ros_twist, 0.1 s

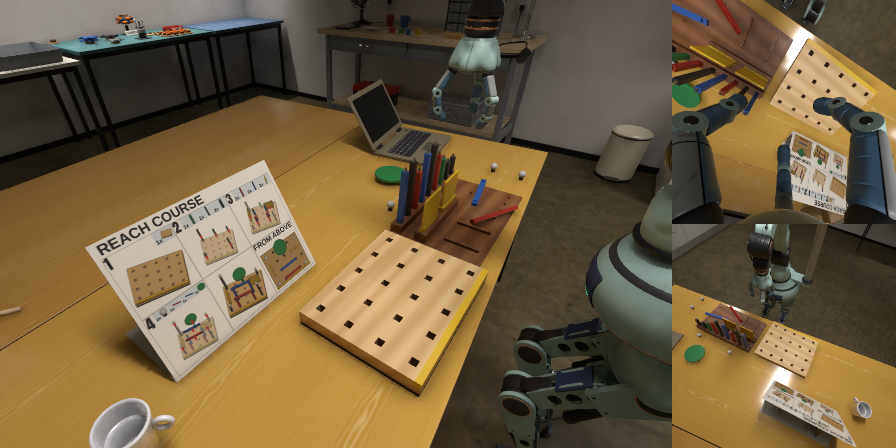R 391 75 1114, 0 0 -100, 1 100 0, 81, tips 0 -54 147, 39 23 147, -39 23 147. Base. Camera 182 848 1373, 47 -67 -58, -82 -57 -1

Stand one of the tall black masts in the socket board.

twist: {linear: {x: 0.073, y: -0.059, z: -0.070}, angular: {x: 0.00, y: 0.00, z: 0.00}}
gripper: {position: 0.061}
thumb: {thumb_x: 0.000, thumb_y: 0.025, thumb_z: 0.000}
index: {index_x: -0.035, index_y: -0.017, index_z: 0.000}
middle: {middle_x: 0.035, middle_y: -0.017, middle_z: 0.000}
cmd_vel: {linear: {x: 0.000, y: 0.000}, angular: {z: 0.00}}
